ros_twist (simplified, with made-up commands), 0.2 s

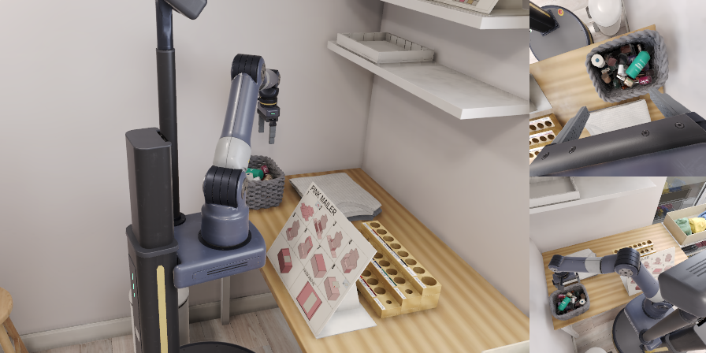R 409 424 285, 0 0 -100, 13 99 0, 110. Base. Camera -482 -1271 1034, 42 80 -44, 89 -45 4

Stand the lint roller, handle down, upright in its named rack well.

twist: {linear: {x: 0.024, y: 0.030, z: -0.138}, angular: {x: -0.02, y: 0.01, z: -0.05}}
gripper: {position: 0.110}
cmd_vel: {linear: {x: 0.000, y: 0.000}, angular: {z: 0.00}}
